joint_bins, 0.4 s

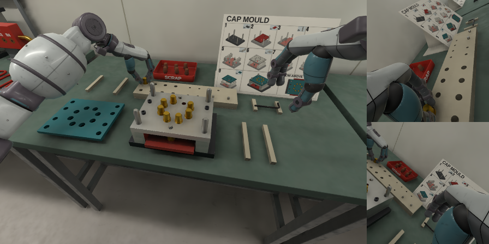R joints 134 71 -77 138 -111 79 -119, 605 -218 193, 12 2 -99, 98 15 12, 70, tips 22 13 153, 33 103 155, 9 103 154. L joints 97 40 -42 82 83 -73 -28, 889 213 51, 7 -10 -99, -55 83 -12, 10, tips 21 -42 153, 34 -72 155, 9 -73 154. Torso joints 281. Base. Camera 259 5 413, 71 4 -70, 6 -100 0

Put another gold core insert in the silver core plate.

128 128 128 128 128 128 128 151 128 128 128 128 128 128 128 128 128 132 128 129 129 129 124 131 0 128 123 127 128 131 128 128 130 127 128 128 128 128
